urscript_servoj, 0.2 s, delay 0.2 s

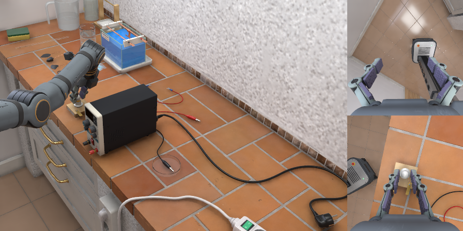R joints 58 16 37 31 -87 -70, 698 -292 59, 22 34 -91, 85 -53 0, 28. L joints -2 134 119 129 -69 22, 402 338 267, 0 0 -100, 0 -100 0, 106. Torso joints 729. Camera -479 -742 908, 80 7 -60, 13 -99 5
servoj([1.0184, 0.2709, 0.6402, 0.5340, -1.5252, -1.2205]) # right
rq_move(188) # right
servoj([-0.0275, 2.3319, 2.0797, 2.2530, -1.2025, 0.3881]) # left
rq_move(0) # left
set_torso([0.729])

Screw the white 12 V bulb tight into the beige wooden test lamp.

servoj([1.0182, 0.2698, 0.6403, 0.5330, -1.5259, -1.2196]) # right
rq_move(217) # right
